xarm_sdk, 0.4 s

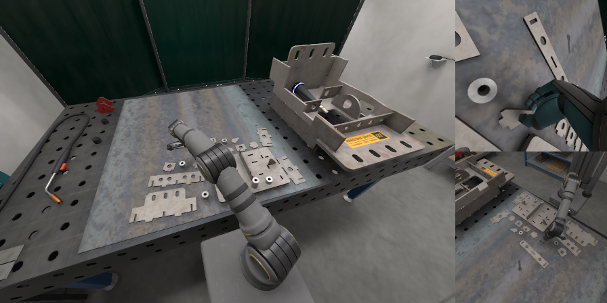R 554 126 24, -50 -21 -84, 86 -26 -44, 17, tips 13 24 104, 18 55 105, 4 53 106. Base. Camera 16 135 628, 65 -21 -73, -30 -95 0
arm.set_servo_cartesian([554.4, 126.1, 24.0, -152.3, 18.1, 82.4])
arm.set_gripper_position(181)
arm.move_thumb(13.1, 24.2, 104.3)
arm.move_index(17.6, 54.8, 105.4)
arm.move_middle(3.7, 53.1, 105.7)
base.move(0.0, 0.0, 0.0)

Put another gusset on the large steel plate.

arm.set_servo_cartesian([565.9, 111.2, 77.3, -163.1, 19.1, 82.3])
arm.set_gripper_position(212)
arm.move_thumb(12.9, 23.7, 104.3)
arm.move_index(17.7, 55.5, 105.0)
arm.move_middle(3.5, 55.9, 105.4)
